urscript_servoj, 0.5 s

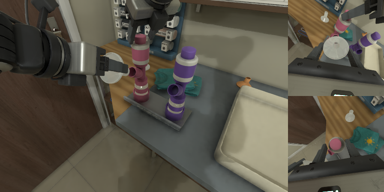R joints 117 40 -93 105 -93 77 -127, 510 -117 253, 54 14 -83, 24 -97 0, 58. L joints 118 40 -102 130 63 -44 77, 417 -12 220, 55 -60 -58, -61 -76 22, 75. Torso joints 374. Base. Head -15 43. Camera 120 -21 393, 71 -19 -68, -26 -97 0
servoj([2.0428, 0.6961, -1.6260, 1.8313, -1.6268, 1.3478, -2.2133]) # right
rq_move(122) # right
servoj([2.0547, 0.6943, -1.7813, 2.2673, 1.1047, -0.7713, 1.3525]) # left
rq_move(81) # left
set_torso([0.374])
set_base([0.000, 0.000, 0.0000])
set_head([-0.2605, 0.7518])

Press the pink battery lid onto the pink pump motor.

servoj([2.0719, 0.6895, -1.5988, 1.7977, -1.5869, 1.3842, -2.2308]) # right
rq_move(104) # left
set_base([0.000, 0.000, -0.0001])
